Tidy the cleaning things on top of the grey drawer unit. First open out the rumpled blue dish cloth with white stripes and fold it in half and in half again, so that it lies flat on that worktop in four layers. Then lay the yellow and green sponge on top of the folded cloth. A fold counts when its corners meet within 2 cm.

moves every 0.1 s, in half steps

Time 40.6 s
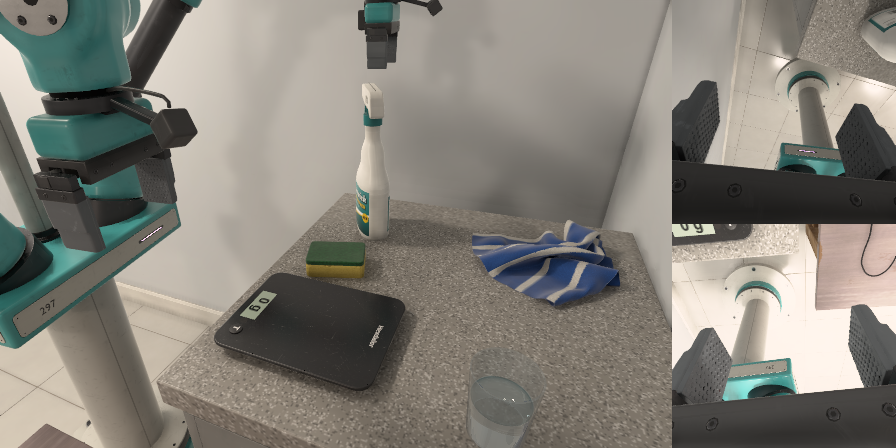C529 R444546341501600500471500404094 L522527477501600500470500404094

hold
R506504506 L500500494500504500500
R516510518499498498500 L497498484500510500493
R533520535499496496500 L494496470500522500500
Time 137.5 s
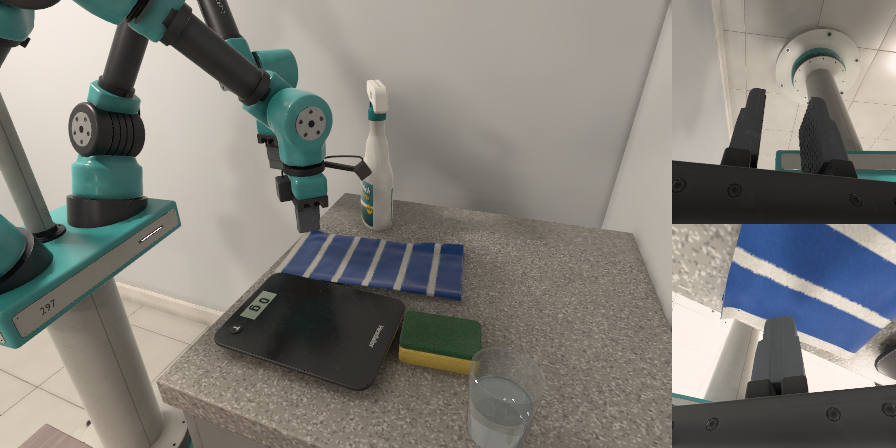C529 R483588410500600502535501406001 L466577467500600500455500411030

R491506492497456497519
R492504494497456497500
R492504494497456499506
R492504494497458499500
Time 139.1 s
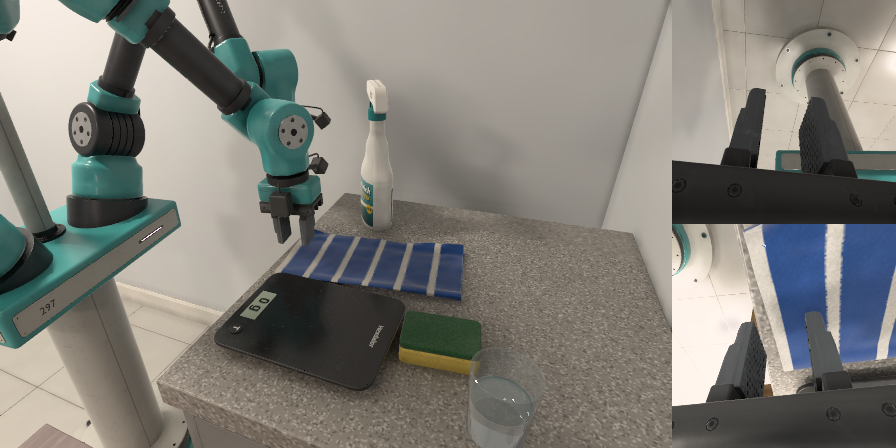C529 R478591407505600499595495470035 L466577467500600500455500411030

R502518499
R500526500
R500526500
R502520499
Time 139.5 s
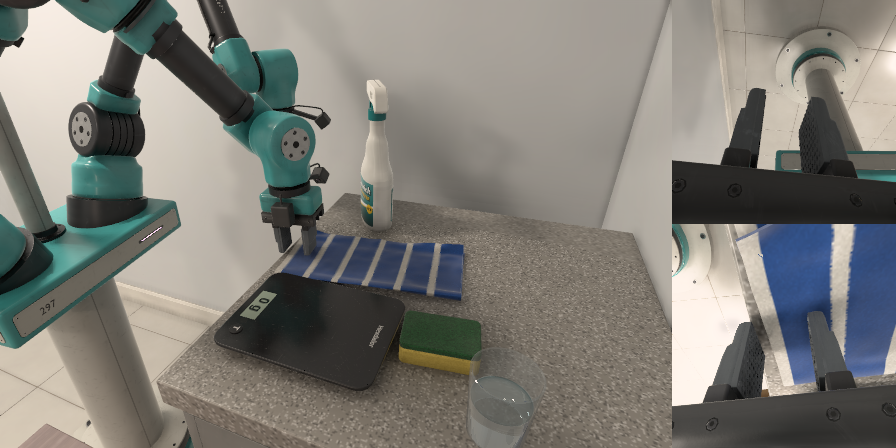C529 R479596406505600499595495470037 L466577467500600500455500411030

R500512500
hold
hold
R500500500500500500463
hold
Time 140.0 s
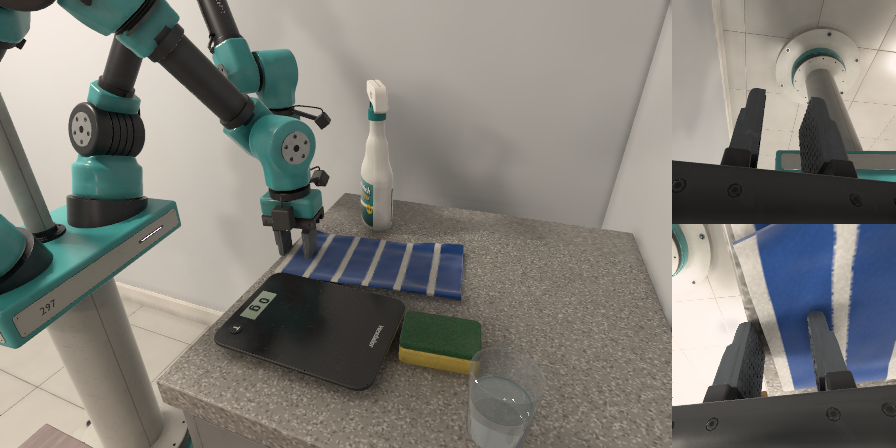C529 R479597406505600499595495470036 L466577467500600500455500411030

hold
hold
hold
hold
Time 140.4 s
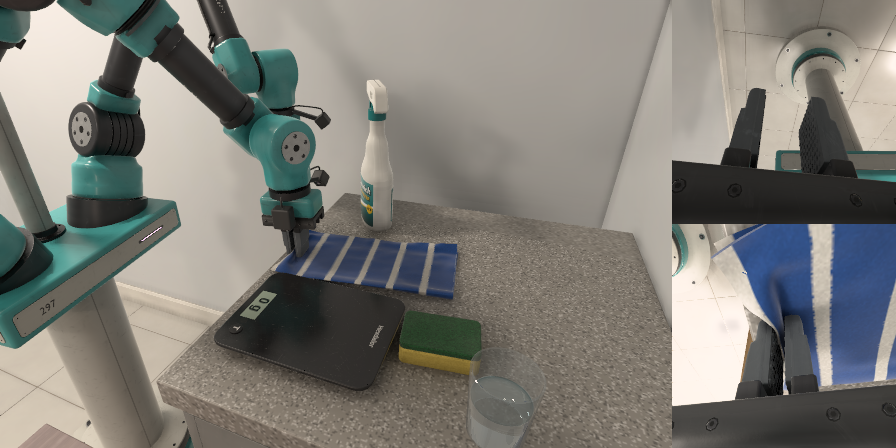C529 R479597406505600499595495470004 L466577467500600500455500411030

hold
hold
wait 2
R506494498
R511484496
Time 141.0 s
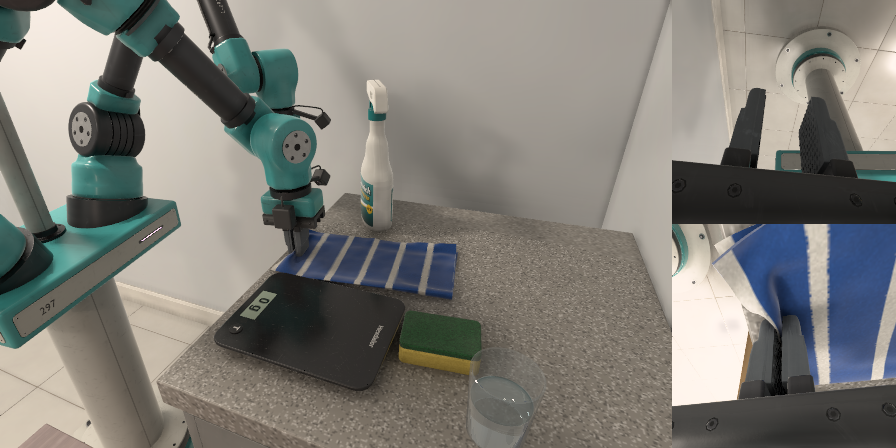C529 R479596406505600499595495470003 L466577467500600500455500411030

R521470493
R529458492502500499500
R533450491
R534448489502500499500
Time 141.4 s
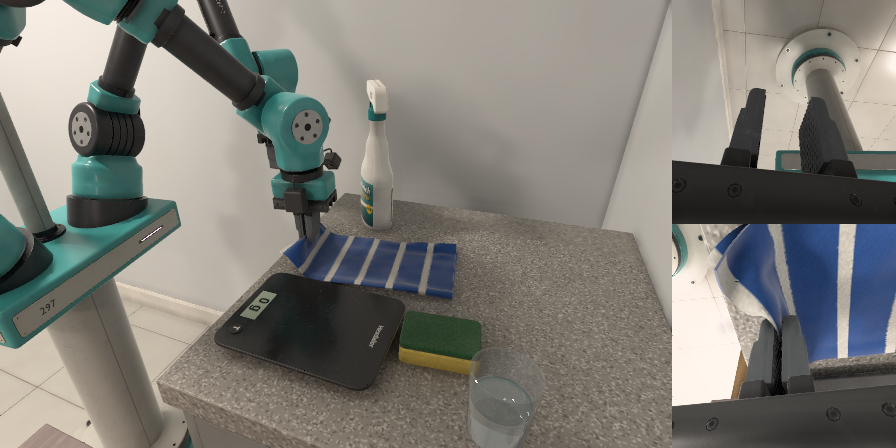C529 R484588405505600500595495470003 L466577467500600500455500411030

R540446487504500499500
R546446485506500498500
R552448485506500500500
R558450483508500499500
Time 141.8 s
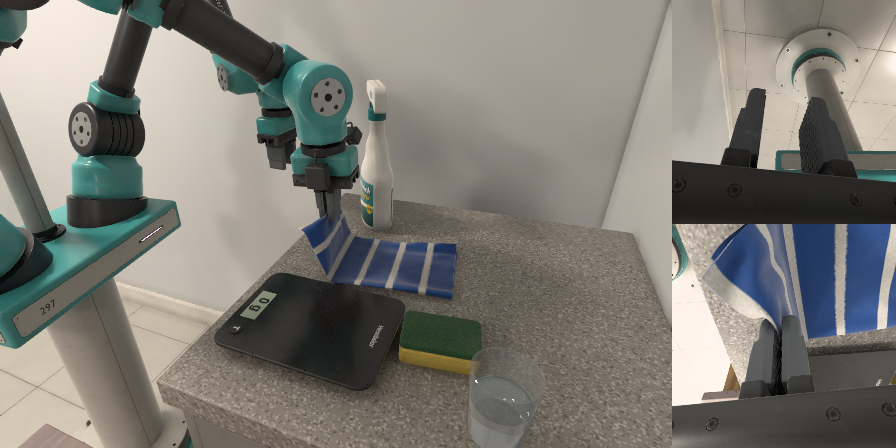C529 R494576401505600503595496470003 L466577467500600500455500411030

R565460479510500499500
R568474477510500499500
R575494477510500499500
R575512477512500498500
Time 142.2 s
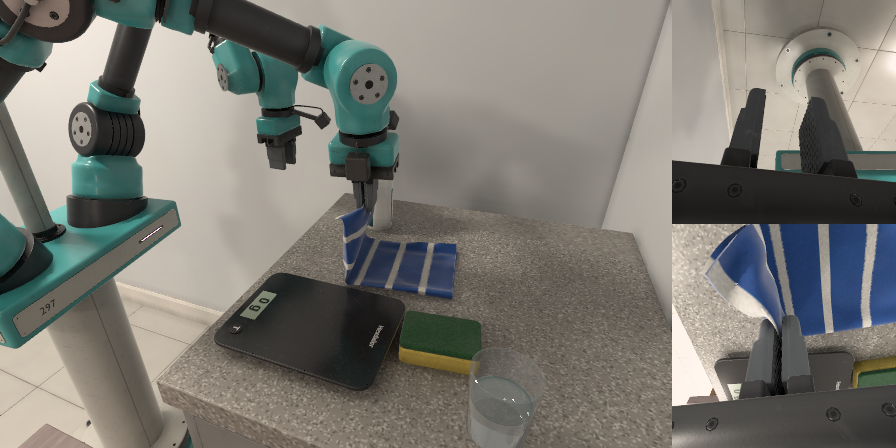C529 R511571396506599512595498470003 L466577467500600500455500411030

R568534477510500499500
R565544479510500499500
R561550480508500499500
R555550482508500497500
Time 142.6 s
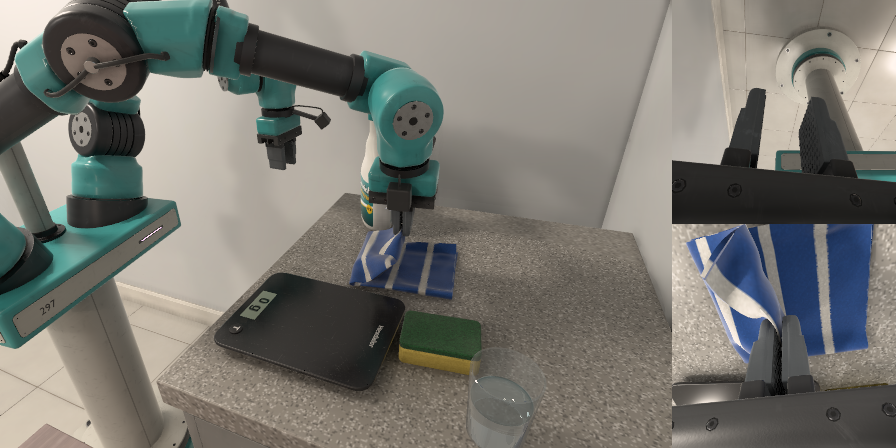C529 R525580392506598519595500470003 L466577467500600500455500411030

R548548486506502498500
R540542487506502498500
R529530492504500499500
R517520494504500499500
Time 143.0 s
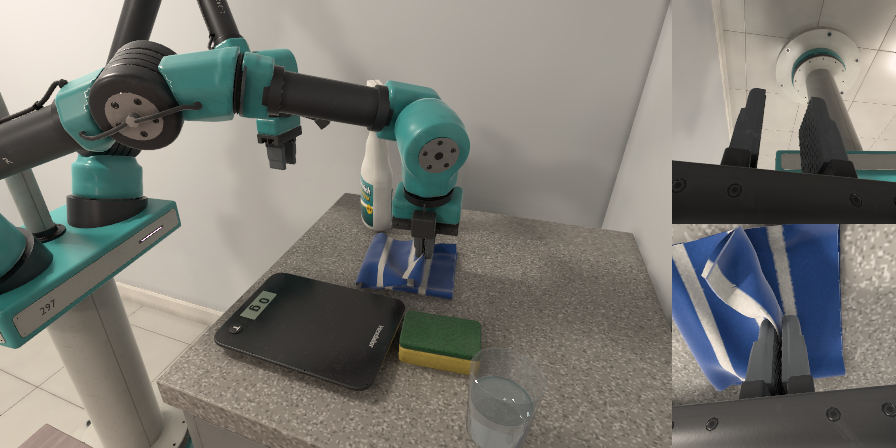C529 R532588389507597522595500469003 L466577467500600500455500411030

R508510497
hold
hold
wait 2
R506504498492500501500
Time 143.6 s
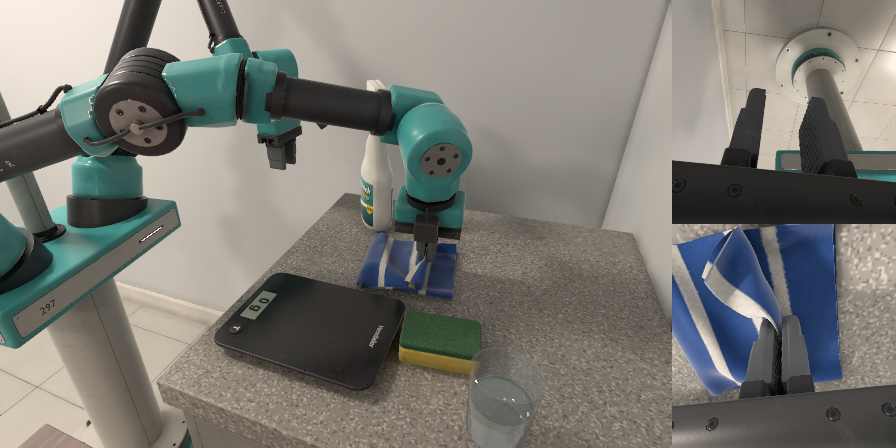C529 R533589389508597523595500469003 L466577467500600500455500411030

R509508497485500499500
R512516498480500498500
R511520496478500499500
R508522497483500499500
